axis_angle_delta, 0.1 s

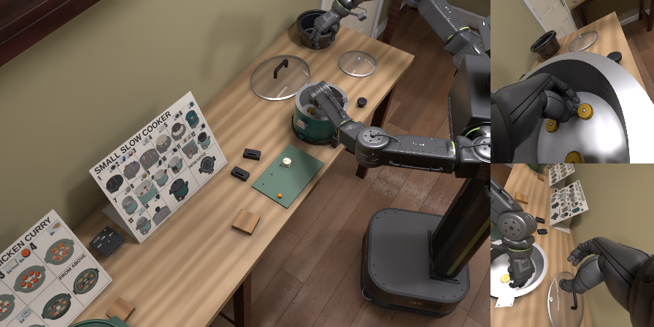R 564 -201 319, -1 1 -100, 87 49 0, 35, tips 13 15 104, 20 63 105, 5 63 105, -8 34 55, -18 33 50. L 517 -144 68, -18 -2 -98, -12 99 0, 0, tips 10 -38 101, 20 -50 106, 5 -50 105, -9 -34 55, -18 -33 50. Base. Camera 568 1145 1399, 12 -59 -80, -98 -19 0

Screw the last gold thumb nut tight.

right position: -0.1 0.1 0.1; gripper: 3.6; thumb: 0.0 0.0 0.0; middle: 0.0 0.0 0.0; ring: 0.0 0.0 0.0; little: 0.0 0.0 0.0
left position: -0.3 0.4 -0.3; rotation: 0.83 0.54 0.14 0.4; gripper: 2.4; thumb: 1.0 2.6 0.6; index: 0.0 0.1 -0.1; middle: 0.0 0.0 0.0; ring: 0.0 0.0 0.0; little: 0.1 0.0 0.0
base: 0.0 0.0 0.0
